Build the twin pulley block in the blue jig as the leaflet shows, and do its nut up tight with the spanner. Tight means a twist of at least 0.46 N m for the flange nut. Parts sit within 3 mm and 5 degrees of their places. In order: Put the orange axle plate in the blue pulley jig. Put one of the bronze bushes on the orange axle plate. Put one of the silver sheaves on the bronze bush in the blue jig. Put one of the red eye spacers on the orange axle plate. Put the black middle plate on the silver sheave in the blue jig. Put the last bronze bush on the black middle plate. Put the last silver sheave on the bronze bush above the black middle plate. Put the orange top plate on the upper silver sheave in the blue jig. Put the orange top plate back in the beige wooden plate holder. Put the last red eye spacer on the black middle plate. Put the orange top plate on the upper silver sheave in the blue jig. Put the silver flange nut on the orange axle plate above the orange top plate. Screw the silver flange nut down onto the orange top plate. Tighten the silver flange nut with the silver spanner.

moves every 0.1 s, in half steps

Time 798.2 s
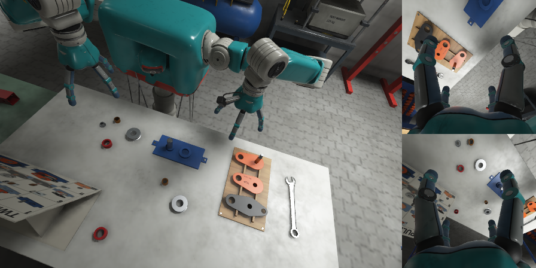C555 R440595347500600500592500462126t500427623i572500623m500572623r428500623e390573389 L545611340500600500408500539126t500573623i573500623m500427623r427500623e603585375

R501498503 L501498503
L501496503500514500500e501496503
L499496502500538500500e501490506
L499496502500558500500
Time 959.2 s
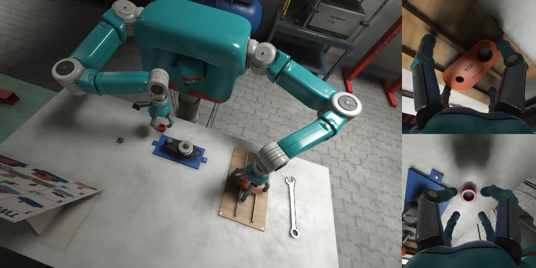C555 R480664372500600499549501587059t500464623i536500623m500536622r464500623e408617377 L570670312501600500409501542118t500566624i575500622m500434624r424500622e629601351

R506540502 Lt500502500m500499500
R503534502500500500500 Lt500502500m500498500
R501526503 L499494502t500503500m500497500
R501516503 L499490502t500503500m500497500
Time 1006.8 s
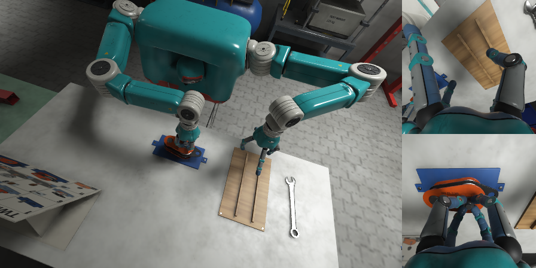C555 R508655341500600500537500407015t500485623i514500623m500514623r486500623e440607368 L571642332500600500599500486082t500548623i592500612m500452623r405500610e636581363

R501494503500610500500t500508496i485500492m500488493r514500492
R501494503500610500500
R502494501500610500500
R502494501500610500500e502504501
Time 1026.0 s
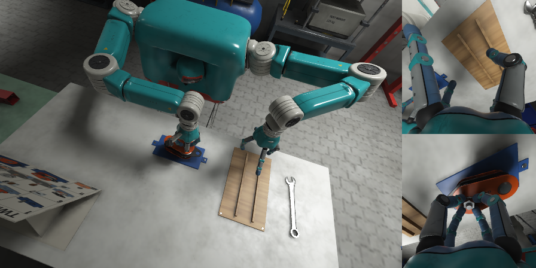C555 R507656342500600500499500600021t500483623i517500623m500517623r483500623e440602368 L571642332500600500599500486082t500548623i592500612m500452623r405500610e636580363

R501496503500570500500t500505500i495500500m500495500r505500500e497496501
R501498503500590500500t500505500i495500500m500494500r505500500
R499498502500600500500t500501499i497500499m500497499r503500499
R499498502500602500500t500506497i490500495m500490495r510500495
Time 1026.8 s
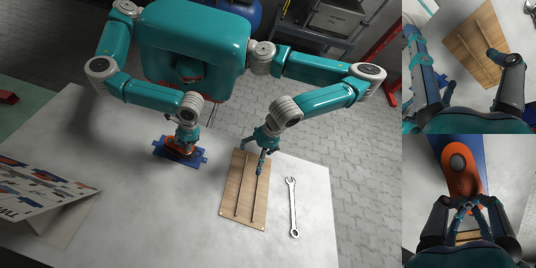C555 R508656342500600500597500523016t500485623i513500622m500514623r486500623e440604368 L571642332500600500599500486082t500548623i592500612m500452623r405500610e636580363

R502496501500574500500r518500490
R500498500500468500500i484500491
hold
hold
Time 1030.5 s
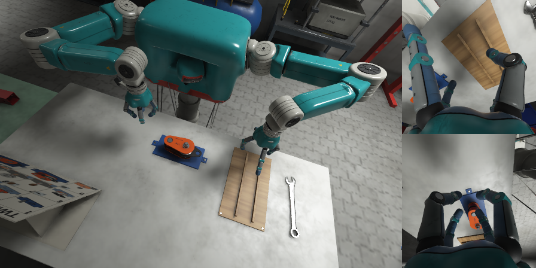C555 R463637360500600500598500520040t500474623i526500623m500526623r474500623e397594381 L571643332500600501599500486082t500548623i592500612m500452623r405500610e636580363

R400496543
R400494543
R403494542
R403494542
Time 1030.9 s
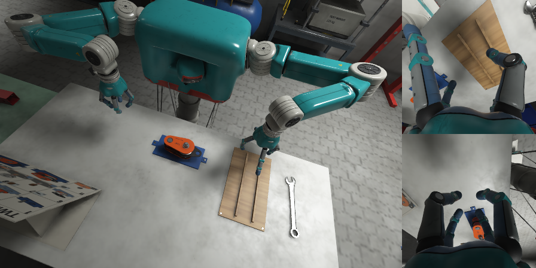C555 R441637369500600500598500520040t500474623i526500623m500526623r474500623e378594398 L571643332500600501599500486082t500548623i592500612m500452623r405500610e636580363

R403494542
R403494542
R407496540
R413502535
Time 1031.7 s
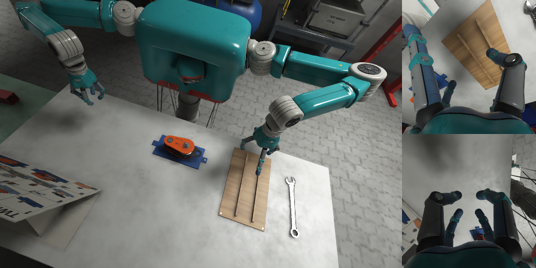C555 R414643379500600500598500520040t500474623i526500623m500526623r474500623e363592431 L571643332500600501599500486082t500548623i592500612m500452623r405500610e636580363

hold
hold
R502496501 L526494479500490500500
L551494457500478500500
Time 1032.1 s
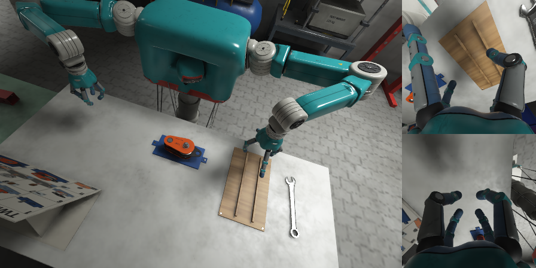C555 R414643379500600500598500520040t500474623i526500623m500526623r474500623e363592431 L575642329500600500600500491082t500548623i592500612m500452623r405500610e637580364

L563494451500470500500
L563492451500466500500
L562492453500464500500
L561494454500464500500
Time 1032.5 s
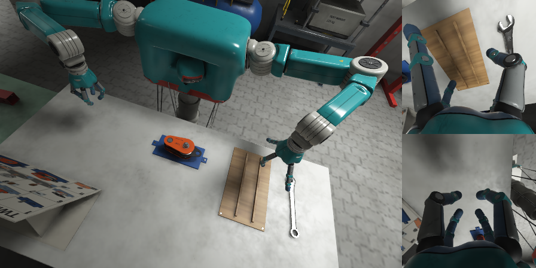C555 R414643379500600500598500520040t500474623i526500623m500526623r474500623e363592431 L589641318499600501599500517082t500548623i592500612m500452623r405500610e639579369

L558496455498464499500
L556496454498464499500
L560498451500464500500
L567502449500466500500
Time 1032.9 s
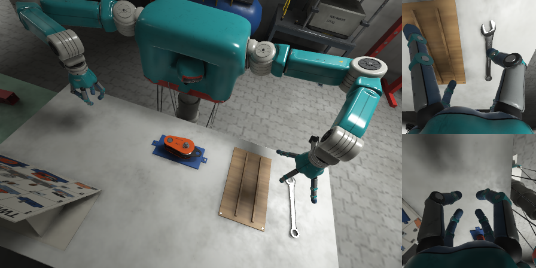C555 R414643379500600499598500520040t500474623i526500623m500526623r474500623e363592431 L600641309499600501592500540082t500548623i592500612m500452623r405500610e640579369

L567516449498472499500
L561532454498482499500
L536542472500490500500
L512540489
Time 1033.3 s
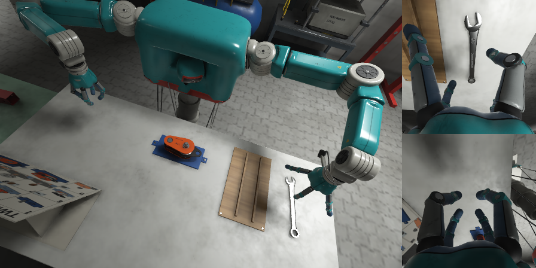C555 R414643379500600500598500520040t500474623i526500623m500526623r474500623e363592431 L612650300499600501584500554082t500548623i592500612m500452623r405500610e639583366

L503524499
hold
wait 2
L500496500i503500497
Lt500504501i501500500m500496501r501500501
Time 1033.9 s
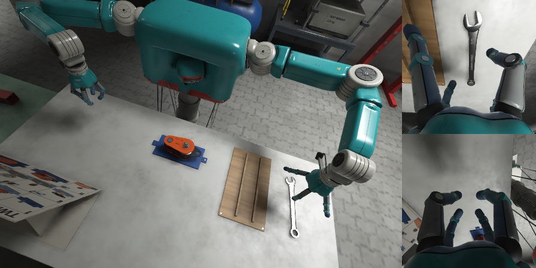C555 R414643379500600500598500520040t500474623i526500623m500526623r474500623e363592431 L613652299499600500584500554082t500548623i592500612m500452623r405500610e639584366

Lt500512502i493500505m500488502r509500506
Lt500519501i485500509m500480501r517500511
Lt500517500i482500510m500479499r519500511
Lt500514498r514500507
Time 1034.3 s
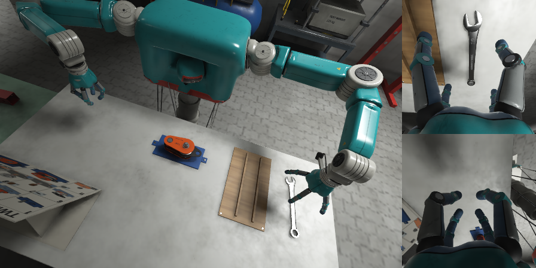C555 R414643379500600500598500520040t500474623i526500623m500526623r474500623e363592431 L613652299499600500584500554122t500567624i578500621m500432624r422500621e639584365

Lr508500504
hold
hold
L505516503t500495500i495500500m500504499r505500500
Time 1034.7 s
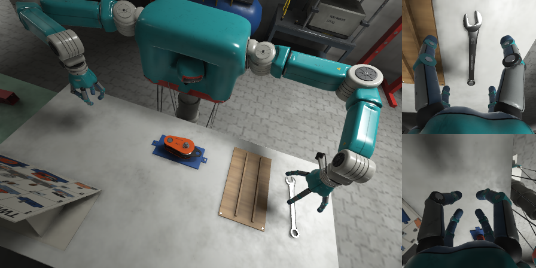C555 R414643379500600500598500520040t500474623i526500623m500526623r474500623e363592431 L613652299499600500584500554126t500573623i573500623m500428623r427500623e639584365

L509536504498502499500t500487500i487500500m500512499r513500500
L512546503m500511500
L511546502t500490500i489500500m500511500r511500500
L505544503t500494500i489500500m500512500r511500500
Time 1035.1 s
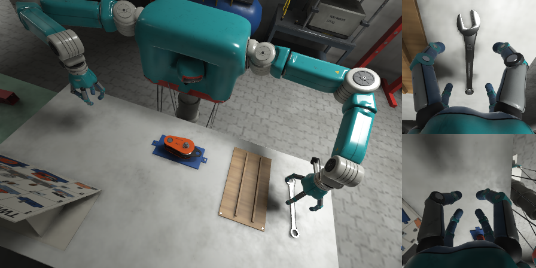C555 R414643379500600500598500520040t500474623i526500623m500526623r474500623e363592431 L615663300500600500585500553105t500559623i559500623m500441623r441500623e639587365

L502544504t500495500i488500500m500512500r512500500
L502538501t500495500i489500500m500511500r511500500
L500532500t500495500i489500500m500512500r511500500e494508488
L500526500t500493500i488500500m500512500r512500500
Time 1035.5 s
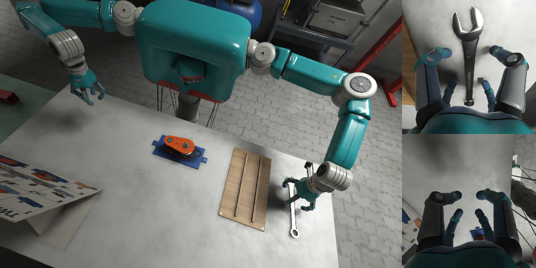C555 R414643379500600500598500520040t500474623i526500623m500526623r474500623e363592431 L615672300500600500585500553084t500553623i546500623m500455623r454500623e638590363

L500516500t500492500i488500500m500512500r512500500
L502508504t500491500i488500500m500512500r512500500
Lt500491500i495500500m500505500r507500500
Lt500489500i495500500m500506500r505500500
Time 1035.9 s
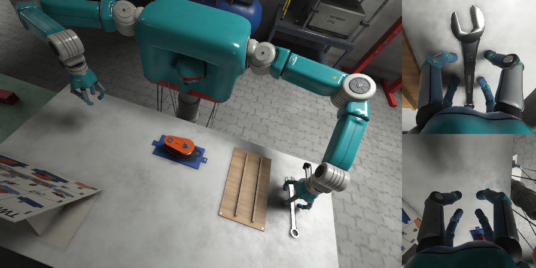C555 R414643379500600500598500520040t500474623i526500623m500526623r474500623e363592431 L615673300500600500585500553063t500542623i536500623m500466623r466500623e638591363

Lt500488500i495500500r504500500
Lt500498499i495500499m500505499r505500499
Lt500495498i486500497m500512497r512500497
Lt500490496i479500493m500521493r521500493
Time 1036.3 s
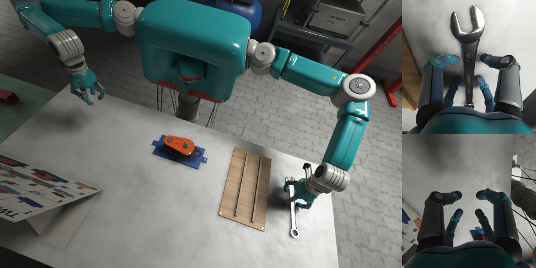C555 R414643379500600500598500520040t500474623i526500623m500526623r474500623e363592431 L615674300500600500585500553047t500534622i527500622m500474622r474500622e638591363

Lt500480494i471500488m500529487r529500487
Lt500475490i468500481m500532480r533500480
Lt500486495i479500489m500523487r525500486
Lt500489495i481500489m500522487r524500486
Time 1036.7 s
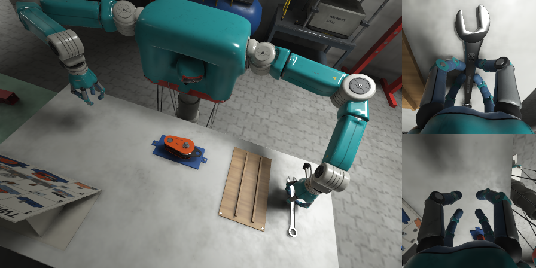C555 R414643379500600500598500520040t500474623i526500623m500526623r474500623e363592431 L615673300500600500585500553027t500523620i517500619m500483620r480500620e638591363

Lt500488494i480500488m500523486r525500485
Li479500487m500524485r526500484
Lt500487493i478500486m500525483r527500483
Lt500486493i477500485r528500482
L500494500t500485492i476500484m500526481r529500481
L500472500t500484492i475500483m500527481r530500480
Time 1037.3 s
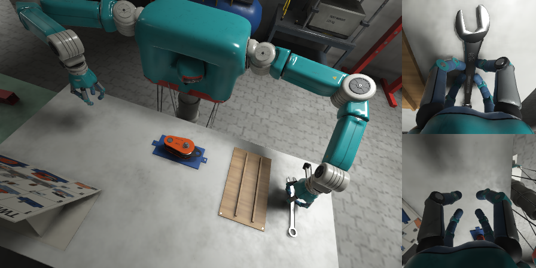C555 R414643379500600500598500520040t500474623i526500623m500526623r474500623e363592431 L615673300500600500585500553027t500523620i517500619m500483620r480500620e638591363

L500444500
L502416501
L499400502500504500500
L495402504500526500500
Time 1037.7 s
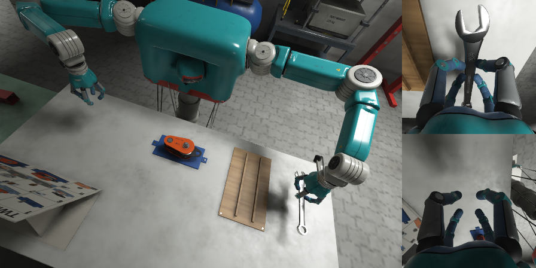C555 R414643379500600500598500520040t500474623i526500623m500526623r474500623e363592431 L615658300500600500585500552027t500523620i517500619m500483620r480500620e639585366

L487414505500548500500
L474436514500560500500
L461458522500564500500
L456476525500566500500
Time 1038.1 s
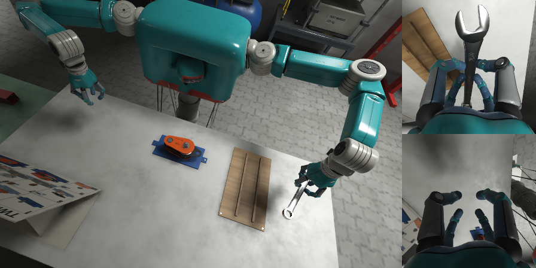C555 R414643379500600500598500520040t500474623i526500623m500526623r474500623e363592431 L608644303500600500600500506027t500523620i517500619m500483620r480500620e639581368

L453486526500566500500
L454492524500566500500
L454494524500566500500
L456494525501566503500
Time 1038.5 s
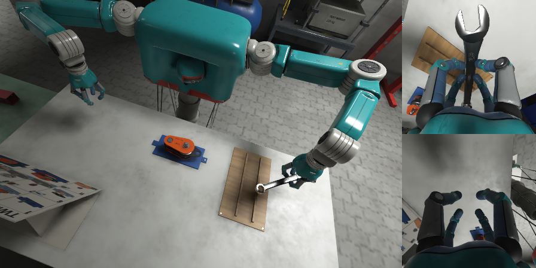C555 R414643379500600500598500520040t500474623i526500623m500526623r474500623e363592431 L598643308500600500590500456027t500523620i517500619m500483620r480500620e639581368

L457494524501566503500
L459496525500566500500
L459496525500566500500
L459496521500566500500
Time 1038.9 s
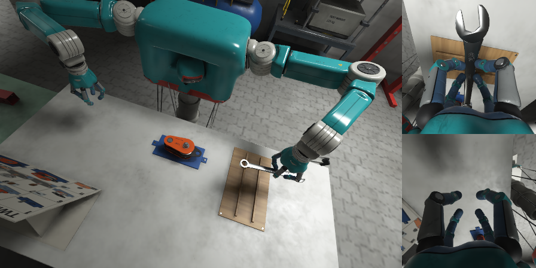C555 R414643379500600500598500520040t500474623i526500623m500526623r474500623e363592431 L588643313500600500557500418027t500523620i517500619m500483620r480500620e638581366

L460496519499566502500e490500486
L462496520499566502500e491496489
Re502490501 L461496522500566500500
L461496522500568500500
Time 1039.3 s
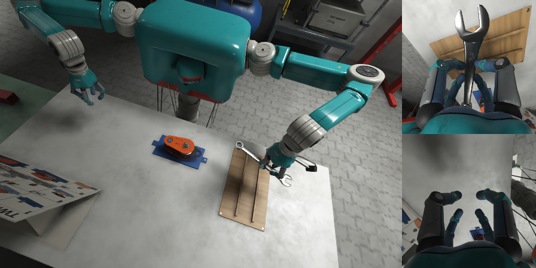C555 R414643379500600500598500520040t500474623i526500623m500526623r474500623e363591431 L581643317500600500516500401027t500523620i517500619m500483620r480500620e636582363

L464496521499568502500
L464494521499566502500
L463496523500566500500
L461496522500566500500e486504478
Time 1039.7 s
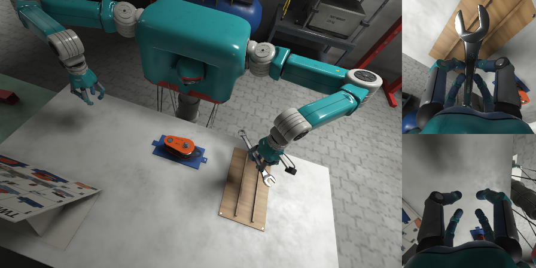C555 R414643379500600500598500520040t500474623i526500623m500526623r474500623e363590431 L571643321500600500459500409027t500523620i517500619m500483620r480500620e634584359

Re497506498 L461496522500566500500e481500478
L461496522500566500500
L462496520500566500500
L462494520499566502500
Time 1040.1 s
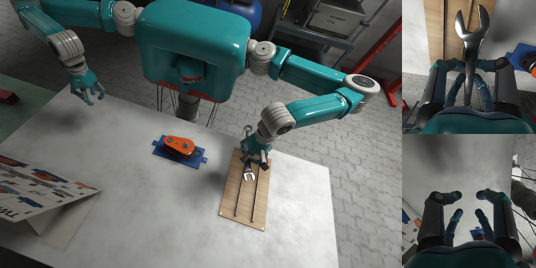C555 R414643379500600500598500520040t500474623i526500623m500526623r474500623e363591431 L562643326500600500420499440027t500523620i517500619m500483620r480500620e630585354

L461496522497566501500
L460496523498566499500
L457494524500566500500
L457494524500566500500
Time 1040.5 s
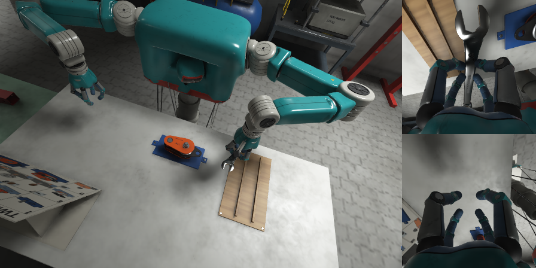C555 R414643379500600500598500520040t500474623i526500623m500526623r474500623e363591431 L554643330499600499402499481027t500523620i517500619m500483620r480500620e625588348

L457496524500566500500
L455496523500566500500
L453496523500566500500e460504470
L450498526498566499500
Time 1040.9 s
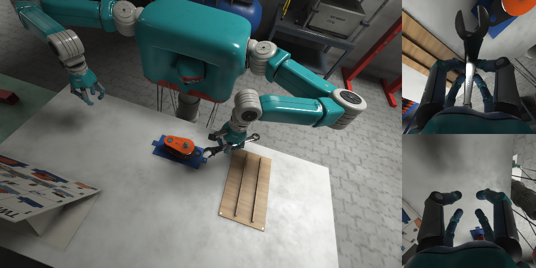C555 R414642379500600500598501520040t500474623i526500623m500526623r474500623e363591431 L543643335499600499407500537027t500523620i517500619m500483620r480500620e617590342

L449502528497566501500
L453516526500564500500
L464532521500560500500
L479542512500542500500
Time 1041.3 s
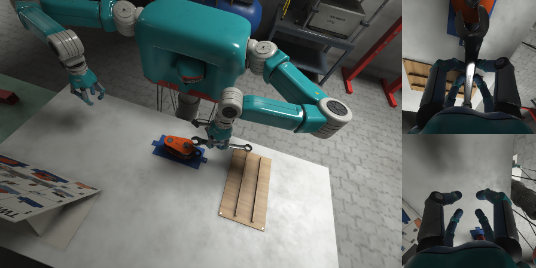C555 R414643379500600500598500520040t500474623i526500623m500526623r474500623e363591431 L533649340499600499434500575027t500523620i517500619m500483620r480500620e607595336

L494542505500522500500
L501526503
hold
hold
hold
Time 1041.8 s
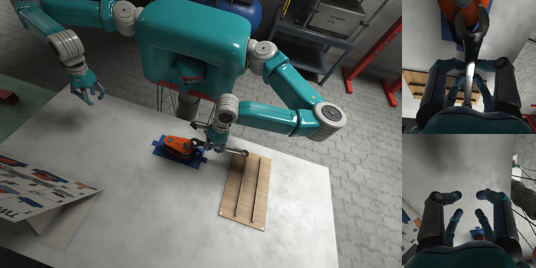C555 R414643379500600500598500520040t500474623i526500623m500526623r474500623e363591431 L533654340499600499439500579027t500523620i517500619m500483620r480500620e606599335

L502496501
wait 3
L499496502500498500500
L496500502500492500500
L493502503498490499500
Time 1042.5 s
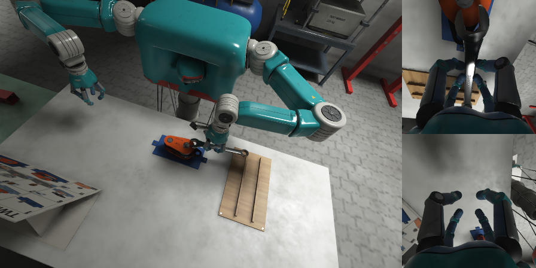C555 R414643379500600500598500520040t500474623i526500623m500526623r474500623e363591431 L533654340499600499437500578027t500523620i517500619m500483620r480500620e606599335

L490500500498494499500
L488496499
L489496502
L489496502
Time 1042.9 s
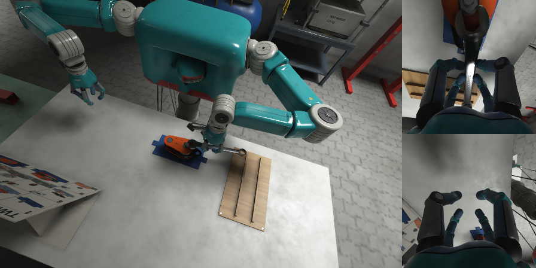C555 R414643379500600500598500520040t500474623i526500623m500526623r474500623e363591431 L531655340499600499434501575027t500523620i517500619m500483620r480500620e603600334

L487496501
L486494500
L484494499499500502500
L482494498
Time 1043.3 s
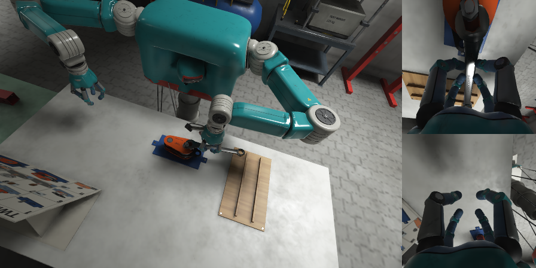C555 R414642379500600500598501520040t500474623i526500623m500526623r474500623e363591431 L529655340499600499434501576027t500523620i517500619m500483620r480500620e601600333

L482494498
L482494498499498502500
hold
hold
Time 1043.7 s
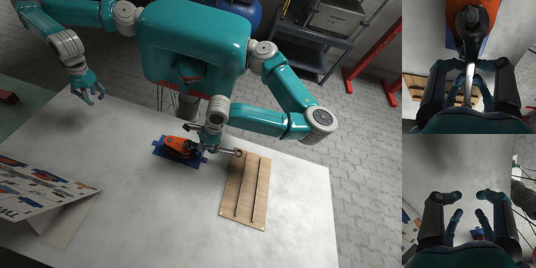C555 R414643379500600500598500520040t500474623i526500623m500526623r474500623e363591431 L527655340499600499435500576027t500523620i517500619m500483620r480500620e599601332

hold
L496494499499500502500
L494494491499512502500
L491494484499524502500
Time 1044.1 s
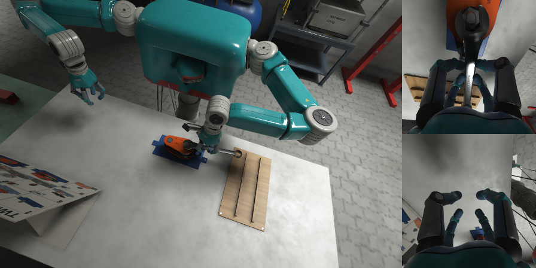C555 R414643379500600500598500520040t500474623i526500623m500526623r474500623e363591431 L526655339499600499438500578027t500523620i517500619m500483620r480500620e599601332

L494494481498530499500
L492494480499532502500
L490494479499532502500
L489492480497530501500
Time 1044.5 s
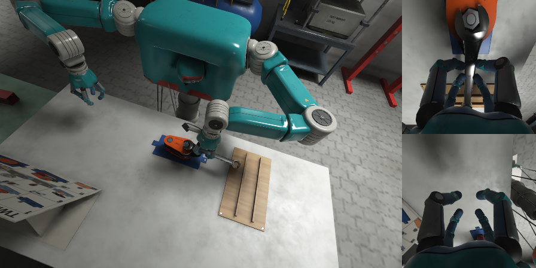C555 R414643379500600500598500520040t500474623i526500623m500526623r474500623e363591431 L525655335498600500457499590026t500523620i517500619m500483620r480500620e598601332

L492492487497520501500
hold
L497494498497504501500
hold
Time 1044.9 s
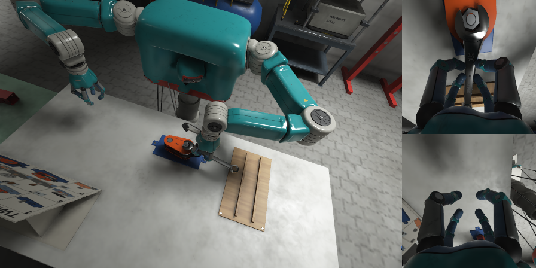C555 R414643379500600500598500520040t500474623i526500623m500526623r474500623e363591431 L524655333499600500465500594026t500523620i517500620m500483620r480500620e597601332

hold
L499494504497494501500
L503494507497488501500
L503494507499490502500
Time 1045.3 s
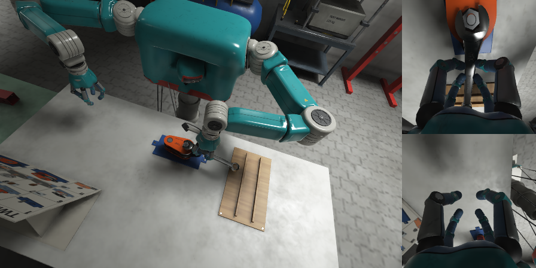C555 R414643379500600500598500520040t500474623i526500623m500526623r474500623e363591431 L525655334499600499460500592027t500523620i517500620m500483620r480500620e598601332

L503494502
L507494500
L511494498
L517496497
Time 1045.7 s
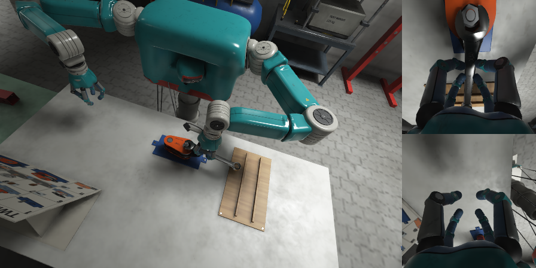C555 R414643379500600500598500520040t500474623i526500623m500526623r474500623e363591431 L526655334498600499459500591027t500523620i517500620m500483620r480500620e599600332

L522498496
L527498496
L526496498
L516494499498500499500
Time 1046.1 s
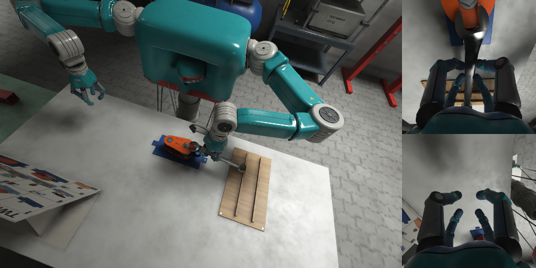C555 R414643379500600500598500520040t500474623i526500623m500526623r474500623e363591431 L531655333498600499459500591027t500523620i517500620m500483620r480500620e604600334

hold
L502496501
hold
hold
hold
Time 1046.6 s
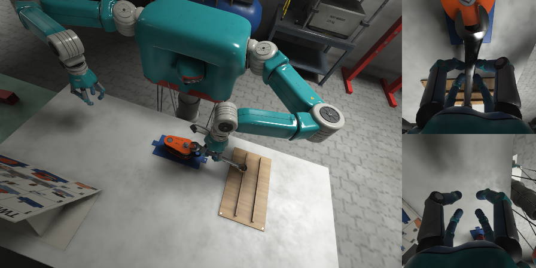C555 R414643379500600500598500520040t500474623i526500623m500526623r474500623e363591431 L532655333498600499459500591027t500523620i517500620m500483620r480500620e605600335

L502468501500486500500
L506444499500470500500e506464502
L519440494500452500500
L534450489502438501500
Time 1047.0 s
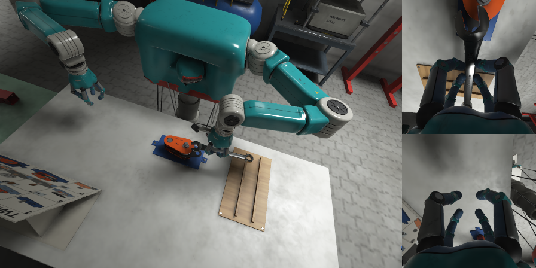C555 R414643379500600500598500520040t500474623i526500623m500526623r474500623e363591431 L534645332498600499435500576026t500523620i517500620m500483620r480500620e607594336

L545468485502434501500
L550484481503432499500
L548492480503432499500
L547494481500432500500
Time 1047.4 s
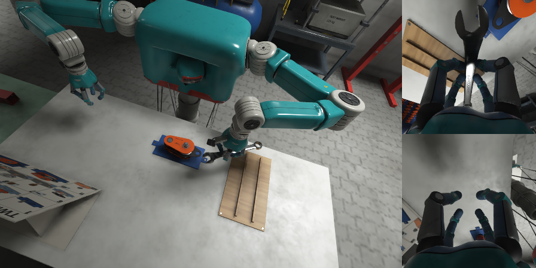C555 R414643379500600500598500520040t500474623i526500623m500526623r474500623e363591431 L545643327498600500406499534026t500523620i517500620m500483620r480500620e616591341

L546494483500432500500
L543494483501432498500
L540496484501432498500
L537496484500432500500e527486524
